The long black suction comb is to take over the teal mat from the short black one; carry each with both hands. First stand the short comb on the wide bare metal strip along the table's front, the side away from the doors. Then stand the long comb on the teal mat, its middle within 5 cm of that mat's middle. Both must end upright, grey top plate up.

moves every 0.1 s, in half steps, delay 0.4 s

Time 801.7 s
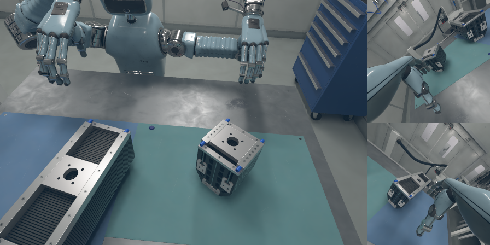C547 R431586382499600500493500400108t516523626i525655627m507655627r489656622l472656603e376588431 L553604414499600500508500600108t516477626i525345627m507345627r489344622l472344603e575623481

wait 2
R500502500e498498502 L500502500e502498504
Re494496504 Le502498508
Re492492506 Le501496512
R498500502e490490508 Le501492514
Re490488510 Le501494516
Re490486510 Le501492520
R500500500e489484512 Le501490522
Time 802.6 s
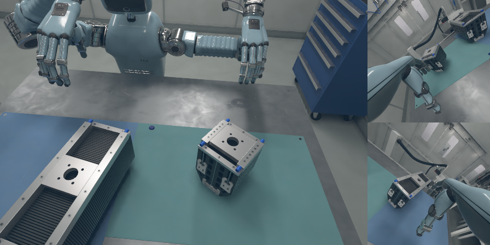C547 R431586382499600500493500400108t516523626i525655627m507655627r489656622l472656603e375587432 L553604413499600500508500600108t516477626i525345627m507345627r489344622l472344603e575623482

Re489482512 Le501490522
Re489484512 Le499492518
Re491484512 Le499490518
R500498502e491484512 Le499488518
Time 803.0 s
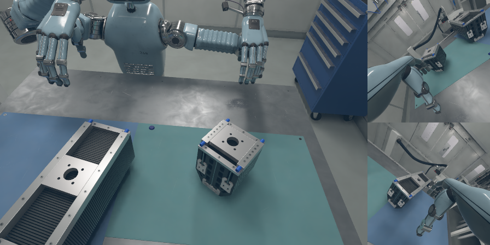C547 R431586382499600500493500400108t516523626i525655627m507655627r489656622l472656603e373584434 L553604414499600500508500600108t516477626i525345627m507345627r489344622l472344603e575621486

R500498502e494486510 L500500502e497492516
Re494484510 Le497490516
R500498502e494486510 L500498502e497490514
Re496492506 L498498502e498494506
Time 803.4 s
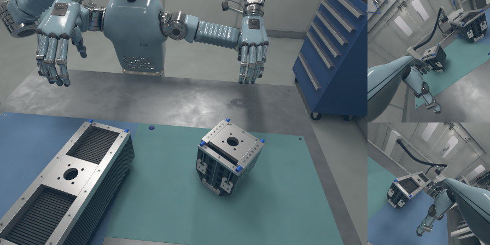C547 R431587382499600500493500400108t516523626i525655627m507655627r489656622l472656603e371580437 L553604414499600501508500600108t516477626i525345627m507345627r489344622l472344603e575618490

Le500496504
L500498500
hold
hold
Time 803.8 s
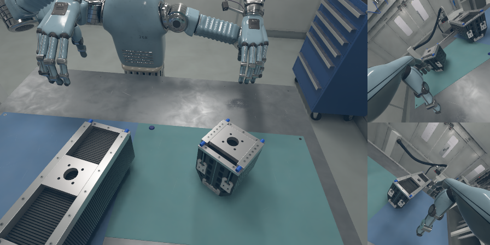C547 R431586382499600500493500400108t516523626i525655627m507655627r489656622l472656603e369577439 L553604414499600501508500600108t516477626i525345627m507345627r489344622l472344603e575616493

hold
hold
R506496498500500498500 L500498498500498504500
R514496493500500494500e504492500 L498498492500494508500
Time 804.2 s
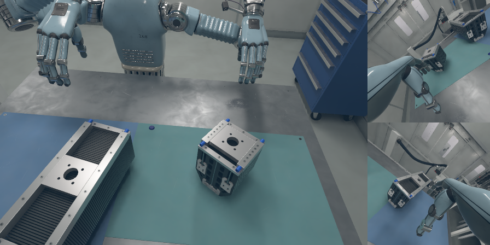C547 R431586382499600500493500400108t516523626i525655627m507655627r489656622l472656603e369577439 L553604414499600500508500600108t516477626i525345627m507345627r489344622l472344603e575616494

R527496483501498488500e504486502 L499500482499488514500
R535496478501498482500e514494495 L501500474499482522500
R541496474501498480500e521504489 L501500470499478526500
R545498470501498480500 L503500468499476526500
R547496470501498478500 L501498470497478526500
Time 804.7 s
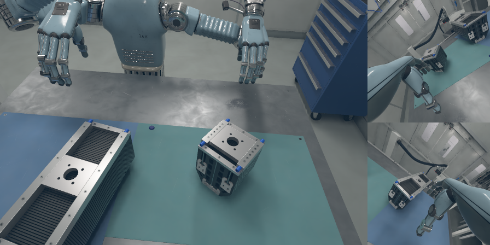C547 R433586381501600501493501400108t516523626i525655627m507655627r489656622l472656603e370576439 L553604413496600500506500600108t516477626i525345627m507345627r489344622l472344603e574616494

R547498470501498478500 L499500472497478528500
R550502468499498478500 L499502470497478528500
R551504470499498478500 L499500470497476528500
R551504470499498478500 L497498472499476528500
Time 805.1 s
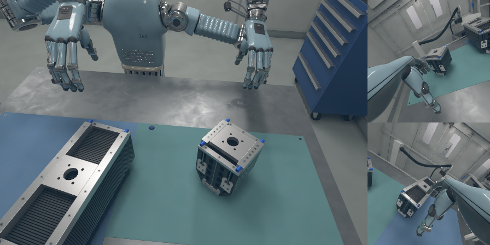C547 R443585375515599502495503400108t516523626i525655627m507655627r489656622l472656603e374576437 L553604406478597498490500600108t516477626i525345627m507345627r489344622l472344603e574615492

R553504470501498478500 L495496472499478526500
R553506470501498478500 L495494472497478526500
R553508470499498478500 L497494472497478528500
R555510471499498478500 L497494472497478528500
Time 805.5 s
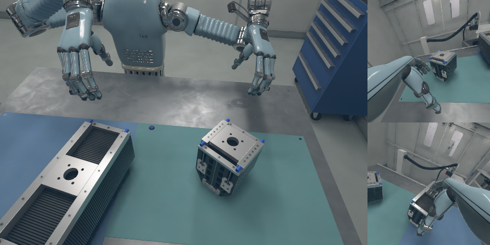C547 R455585369531595504497505400108t516523626i525655627m507655627r489656622l472656603e381579433 L552604399458590490473498596108t516477626i525345627m507345627r489344622l472344603e573617489

R557512471501500478500 L495494472499476528500
R561514469501500478500 L493494476499476526500
R563514469499498478500 L493490478497478526500
R563514469499498478500e542516496 L493490476497478528500
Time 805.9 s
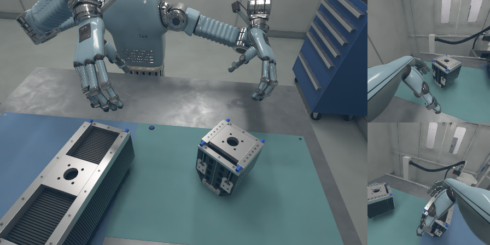C547 R468586362546588506500507400108t516523626i525655627m507655627r489656622l472656603e389583431 L550602392442579481458491590108t516477626i525345627m507345627r489344622l472344603e573617486

R563516469499498478500 L491490476499478528500
R563518471499500478500 L491488478499478528500
R563522471501500478500 L491488478499478528500
R565522471501498478500 L491488478499476526500
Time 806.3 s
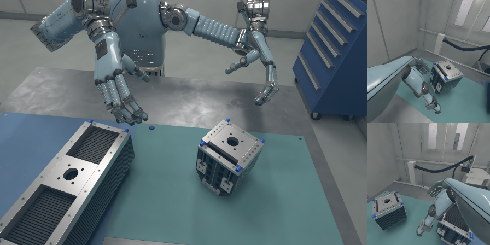C547 R482589355560580508503508400108t516523626i525655627m507655627r489656622l472656603e399588429 L549600385432566469445482582108t516477626i525345627m507345627r489344622l472344603e572617482

R567520469501498478500 L491486480497478526500
R563516471499500478500 L491484482497480524500
R557516475499502480500 L491486484499482522500
R545514480499502486500 L491488488499484518500
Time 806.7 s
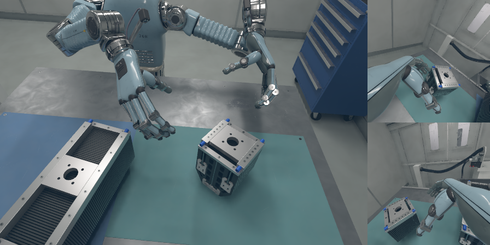C547 R497592348572569510506508401108t516523626i525655627m507655627r489656622l472656603e410591429 L547597379425549456437469572108t516477626i525345627m507345627r489344622l472344603e570617478

R533510485500500490500 L494492492499488514500
R520504491500500494500 L496494496500494508500
R512502497498502496500 L496498498500498504500
R504500498 L496498498
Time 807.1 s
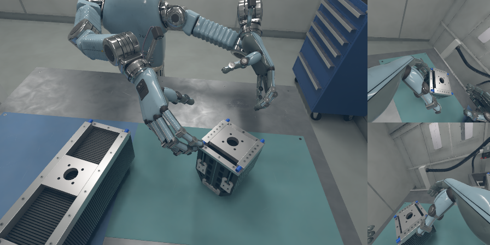C547 R511596342582556512509508401108t516523626i525655627m507655627r489656622l472656603e426591432 L545593374426535443433458561108t516477626i525345627m507345627r489344622l472344603e569616473

hold
hold
hold
hold
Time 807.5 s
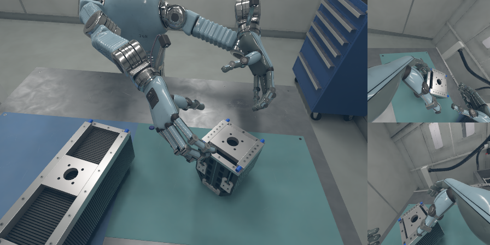C547 R517597340585552513510508401108t516523626i525655627m507655627r489656622l472656603e436587436 L544592372427529438433453557108t516477626i525345627m507345627r489344622l472344603e568615471

hold
L498498502
R498496500
hold
L500498502
hold
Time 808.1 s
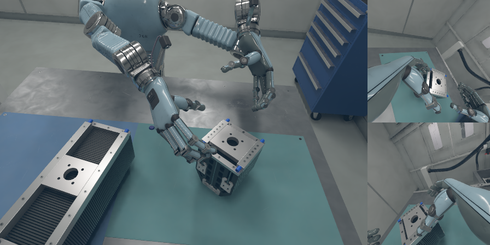C547 R517598340585551512510507401108t516523626i525655627m507655627r489656622l472656603e436587436 L544592371427529438433453557108t516477626i525345627m507345627r489344622l472344603e568615471

hold
R500510502 L498508500
R500524504 L496522498
R504548504 L490546492
R510566508 L486566489
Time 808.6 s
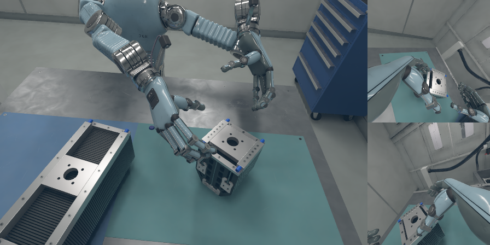C547 R517597340585551512510507401108t516523626i525655627m507655627r489656622l472656603e437586436 L544592372427529438433453557108t516477626i525345627m507345627r489344622l472344603e568615471

R511574513e476554491 L485574487
R509570514 L485570487
R505550514 L488548491
R505528512 L494526496
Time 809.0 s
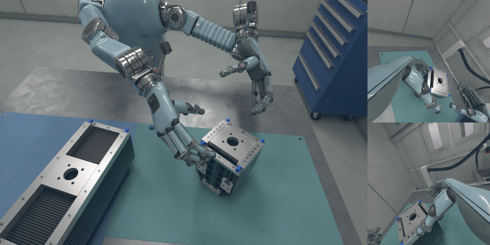C547 R517603340585552512509508401108t516523626i525655627m507655627r489656622l472656603e434593434 L543597371427529438433453557108t516477626i525345627m507345627r489344622l472344603e568619472

R507510512 L492512494
R511500515 L487504487
R513496515500496500500 L487498487498502502500
R515494515500494500500 L486498491498504502500
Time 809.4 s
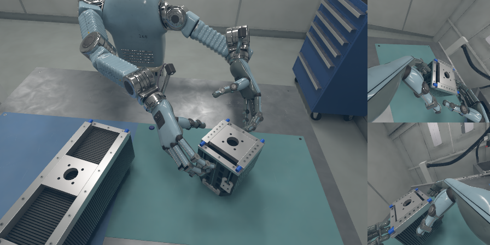C547 R520618343585551512509507401108t516523626i525655627m507655627r489656622l472656603e429604433 L540612368427529438433453558108t516477626i525345627m507345627r489344622l472344603e565628474

R515496513502494498500 L482500491498506502500
R517496515502492498500 L480500491498508504500
Ri502494503 L480502489i502504503
Ri503492504 L482502489498508502500i503507504
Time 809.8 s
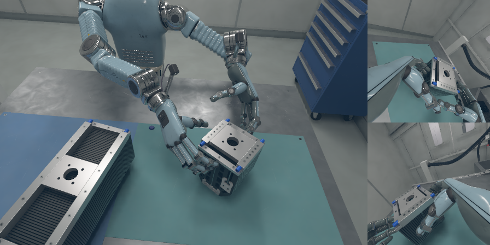C547 R522619345585551513510507401108t516523626i525656627m507655627r489656622l472656603e429605433 L538613366427529438433453558108t516477626i524344627m507345627r489344622l472344603e564629473

R514494511496494498500i503490505m500497501 L482500491496510502500i503508505
R511488513i503489505 L484494491494510502500i503510505
R511478513496494496500i503487506 L484486491i504511506
R511468515i504487506m501497501 L484474495494512502500i504513506
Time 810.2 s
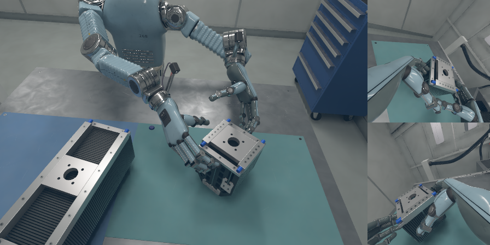C547 R523619347585551515512508401108t516523626i523662624m506657627r489656622l472656603e430605433 L538613366427528438433453558108t516477626i523339624m507345627r489344622l472344603e564629472

R513454517i505486506m501497501 L486460497i505514506
R519442521i505486505 L488452501494510502500i505515506
R517448521i506486505 L488452501i506516507
R517462523i506485505m501497501 L488464501i506517507
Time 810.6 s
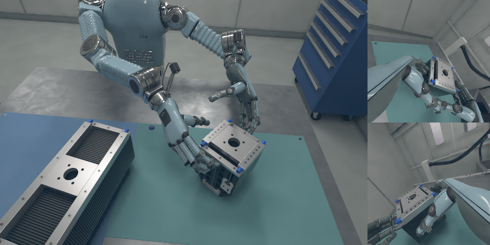C547 R523618346585551514511508401108t516523626i522661625m506656627r489656622l472656603e429605433 L537613365427528437432454558108t516477626i523339624m506345627r489344622l472344603e564629471

R519474521i507485506 L486476499i506518507
Ri507484506 Li507518507
Ri507484506 L484482499i507518507
Ri508483506 Li508518507
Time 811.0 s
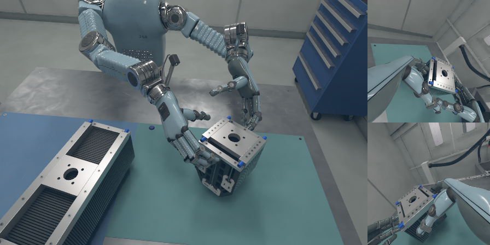C547 R522612345585551513510509401108t516523626i521658626m506656627r489656622l472656603e429601433 L537606365426528438433453558108t516477626i522340625m506345627r489344622l472344603e564625469

L482484497
L480484495i508517506
Ri506482506
L480484497
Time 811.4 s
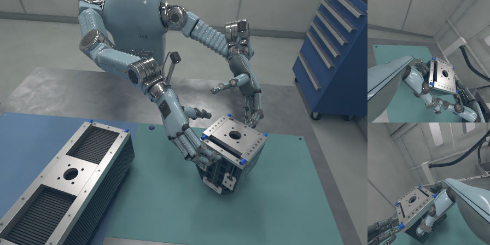C547 R523611345585551513510509401108t516523626i523658626m507655627r489656622l472656603e430600433 L538606365427528438433452557108t516477626i522342626m506345627r489344622l472344603e565624469

Ri506481506 Li507516505
Ri506481506m499498500
R519482525i506480506
R521482531494486496500 L484482503
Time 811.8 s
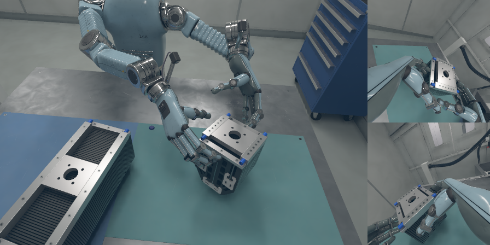C547 R523611345585551513510509401108t516523626i524658626m507655627r489656622l472656603e430600433 L538606365427529438433452557108t516477626i524345628m506345627r489344622l472344603e565624469

R524480541m499499501 L488482509
R529480557498484496500i505480507m500500501 L495482526490514500500
R535478576500482496500 L502484544490518500500i506514505
R540478596504478496500i505479507 L513482565490518500500
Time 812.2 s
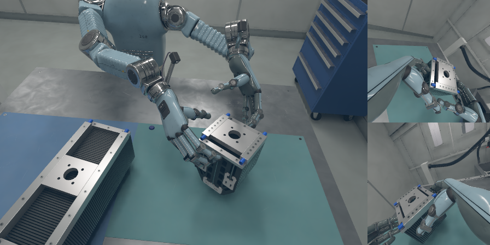C547 R522611345585551513509509401108t516523626i525657626m507654627r489656622l472656603e430600433 L538606365427529438433452557108t516477626i525346628m506345627r489344622l472344603e565624469

R543478610506476496500e476516495 L518482579490520500500i506513504
R545480614506474494500i504478507e482512495 L522484583490520500500
R547480614506472494500 L524488583490520500500
R547480614508472494500m500500499 L526488583490522500500i506512505
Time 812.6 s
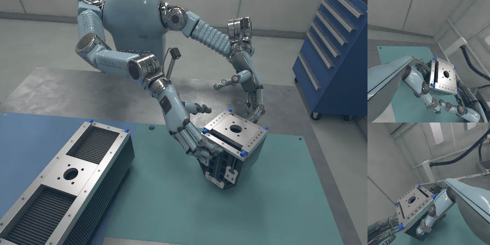C547 R524610351585550516512511401108t516523626i526657626m506655628r489656622l472656603e426603432 L541606372426529439434452558108t516477626i525346628m506345627r489344622l472344603e567626475

R545480616508474494500 L528486583492522500500i506512505
R545476616508474492500i504478506m500501499 L526486583492522498500i506511505
R545474614508472492500m500501500 L524486583492522498500
R545476614508472492500 L524488583492522500500
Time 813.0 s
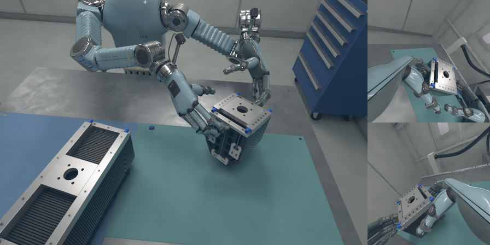C547 R529609370584547527520519404108t516523626i525656627m506655628r489656622l472656603e421607431 L550605391423528443437453562108t516477626i525347627m506345627r489344622l472344603e569632489

R545480616508472492500e514506505 L526488583490520500500
R543484616508472490500i504478507e508496500 L526490585490522500500e496508552
R541488614508472490500e506492500 L524490581492522498500e499496560
R537490604508474490500e514500505 L519490571492520498500e498494550
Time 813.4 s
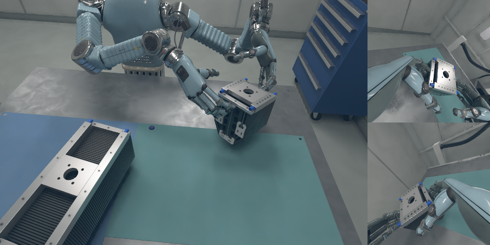C547 R535607390582543538528528408108t516523626i525656627m506655627r489656622l472656603e421609431 L560605410419529449442453566108t516477626i525345627m506345627r489344622l472344603e568637501

R536494592506474490500i504481506e520510507 L511496557492520500500e494496548
R533506572 L498510536e491506532
R528518553500480492500i504483505 L489520518e485522513
R520518539500482492500i505484505 L480520503
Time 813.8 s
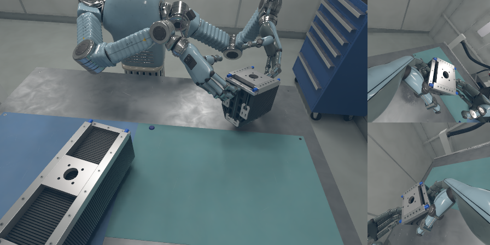C547 R541606407579538547536534413108t516523626i525654627m506655627r489656622l472656603e422609432 L569606428416529454446453569108t516477626i525345627m506345627r489344622l472344603e567638514

R517512533i505485505 L476514495
R515508531 L474510495
R517510531500484494500i505485505 L478512495
R515508527502486498500i504486505 L482512493500512502500i502514505
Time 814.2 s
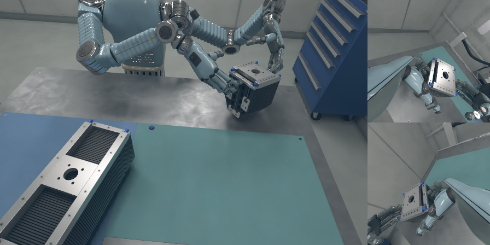C547 R545609420577535554541538417108t516523626i524652628m506655627r489656622l472656603e424612433 L575609440415529456448453571108t516477626i525344627m506345627r489344622l472344603e565638524

R513508523502488500500 L486508495i501514505
Ri501487505 L486506497502512504500i498512505
R515504523 Li496511505
Ri500490504 Li495510504
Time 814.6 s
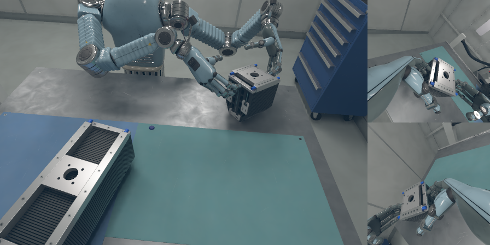C547 R544614420578534553541538417108t516523626i527653628m506655627r489656622l472656603e423615433 L575613440415529456447455572108t516477626i530345627m506345627r489344622l472344603e563641524

Ri499490504 Li496509504
R513502521i499491504 L486502499
R503502512502490500500i498491504 L496502504502506500500i497509504
R492502504502494502500i498491504 L509502512502504500500i497509503
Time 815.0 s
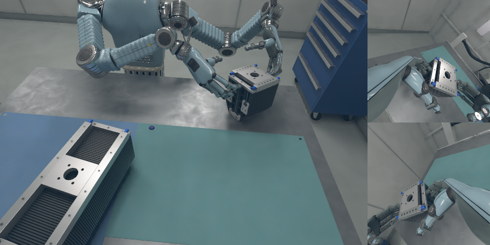C547 R544614420578534553540538417108t516523626i530651629m506655627r489656622l472656603e423615433 L576614440415529456447454571108t516477626i530347628m506345627r489344622l472344603e563641525

R478500493i497493503 L525498521i498505501
R467492480i498499500 L535490522i499495498e511472517
R473470483i497507497 L523468513i500491496e519454523
R486444491i498510496 L508444506500500500500i500491497
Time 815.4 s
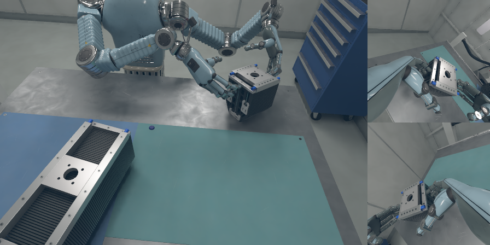C547 R543615420577534553541538417108t516523626i529651629m506655627r489656622l472656603e423616433 L576614440415530456447454572108t516477626i527350630m506345627r489344622l472344603e562641525

R492424492i499509496e499432488 L498424496
R493414488500502500500e495414488 L491414484500502500500
R483424475500508502500e494432492 L484428461502506498500i500499499
R474448459500514502500e490458496 L481452437502508498500
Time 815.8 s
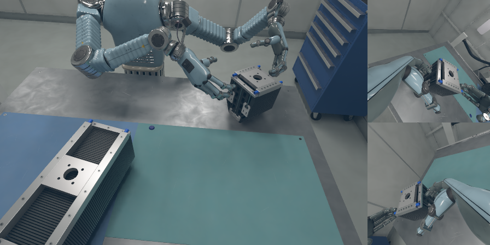C547 R539612417576534555542538418108t516523626i526646631m506655627r489656622l472656603e419614432 L582611445414529458449454572108t516477626i525350630m506345627r489344622l472344603e565636528

R465474444500520502500 L476474413500510498500
R459488438500522502500 L471488401500512498500
R457494436502522502500e486502497 L469494396500512498500
R455496434502522502500 L465496396500510496500
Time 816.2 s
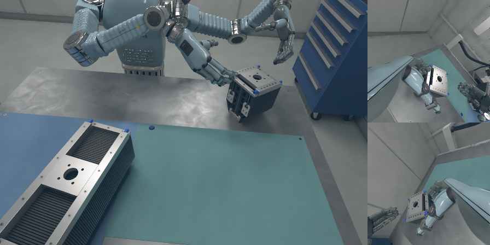C547 R536595414577535553540539417108t516523626i525655627m506655627r489656622l472656603e418599430 L580595441414530460450453573108t516477626i525345628m506345627r489344622l472344603e572623524

R453498436500522502500 L457496398500510496500
R449494440500524502500 L452496402498510496500
R445496441502524502500 L450498408498510496500
R443496443500520502500 L448498412500510498500
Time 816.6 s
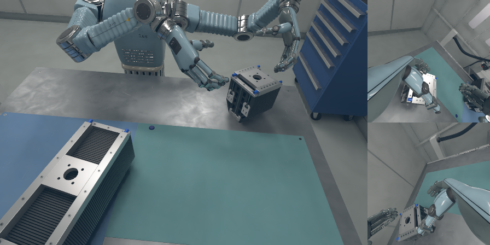C547 R529592401583536542527540412108t516523626i525655627m506655627r489656622l472656603e414596429 L575591422411532468456453576108t516477626i525345627m506345627r489344622l472344603e576613511

R444498451500518502500 L446498419500510498500
R446496459500518502500 L445500427498508496500
R451496468500514502500 L453500440498506496500
R457500474500512500500e474494501 L458500450498504498500
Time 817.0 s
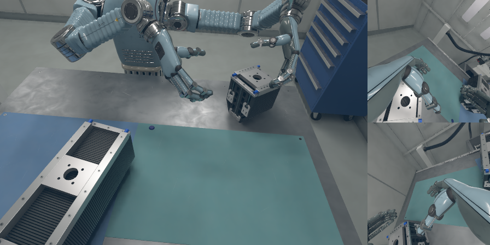C547 R517591385589537525508541409108t516523626i525655627m506655627r489656622l472656603e409595428 L564591398409535478463454581108t516477626i525345627m506345627r489344622l472344603e576602498

R463500478502510500500 L464500458498504500500e487454477
R469500483502508502500 L470498467e489470475
R469500483500508502500 L471498469500502498500e491492472
R469500483500508500500 L466500466500504498500e492512458
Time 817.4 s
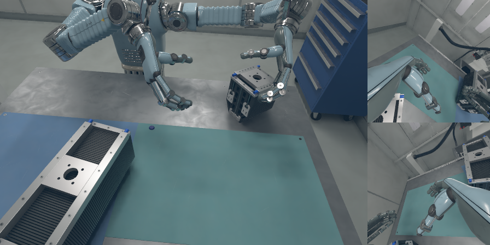C547 R505590374591538514496541409108t516523626i525655627m506655627r489656622l472656603e404595428 L553591382408537486469454583108t516477626i525345627m506345627r489344622l472344603e574589489

R463500482500508500500 L458498462498504500500
R455500478500510502500 L452500458498506498500
R443498473502514502500 L436498449500508498500
R429500467502516500500 L421500438500508498500
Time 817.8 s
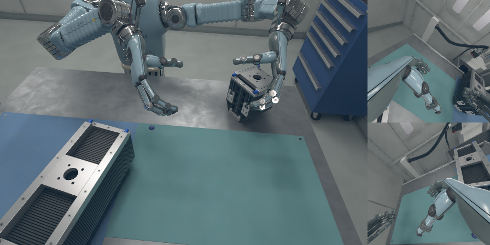C547 R498591369592539507489542410108t516523626i525655627m506655627r489656622l472656603e399594429 L546591374408538489471454584108t516477626i525345627m506345627r489344622l472344603e572582483

R420500462502516500500 L409500436498510496500
R414500464502516502500 L407498442498510498500
R413502468500516502500e455496510 L408498444498508498500
R415502470500516502500 L409500442498508498500
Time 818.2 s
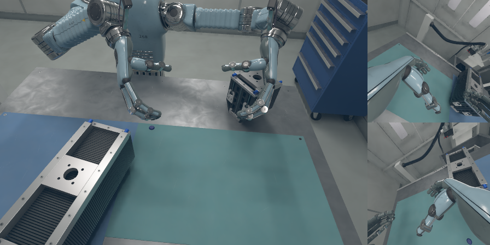C547 R490591365592540501483542411108t516523626i525655627m506655627r489656622l472656603e394594429 L537591366408538493474455585108t516477626i525345627m506345627r489344622l472344603e568589469

R415500470502516502500 L405500442498508498500
R413500470502516502500 L403502441500508498500
R413500470502516502500 L404502444498508498500
R415502472502516500500 L406502448498508498500
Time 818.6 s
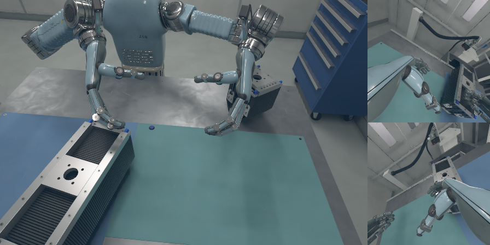C547 R469591355591540489470543415108t516523626i525655627m506655627r489656622l472656603e385595431 L515591351409541501481455587108t516477626i525345627m506345627r489344622l472344603e557592450

R415502472502516500500 L408502450498508498500
R417500472500516502500e471492513 L410504454498506498500
R427498477500514502500 L420504460498506498500
R439498481500510502500 L434502465498504500500
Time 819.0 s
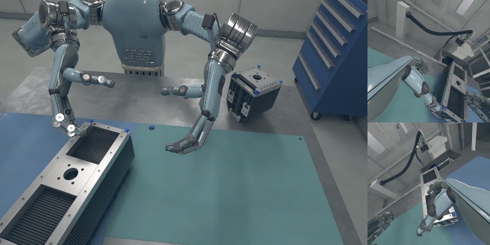C547 R450592347588542478459544420108t516523626i525655627m506655627r489656622l472656603e377595433 L494591338410543508487456589108t516477626i525345627m506345627r489344622l472344603e540591435

R459500486500506500500 L455504476498502500500
R476500493500504500500 L475504487
L492502494
L498500498500500500500
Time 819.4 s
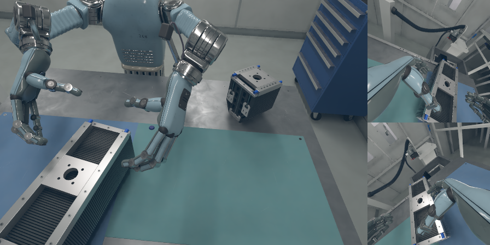C547 R432592340585543469450544425108t516523626i525655627m506655627r489656622l472656603e371594436 L474592328411544514492456590108t516477626i525345627m506345627r489344622l472344603e520585426

R500500500
L500500500
R500498502 L502500500
hold
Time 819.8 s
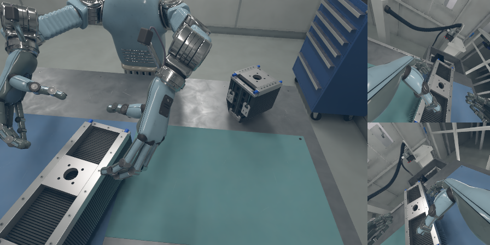C547 R425592338584543466448544427108t516523626i525655627m506655627r489656622l472656603e369594436 L467592325412545514493457590108t516477626i525345627m506345627r489344622l472344603e510582424

hold
hold
R502508500 L500508500
R504522498 L498522500
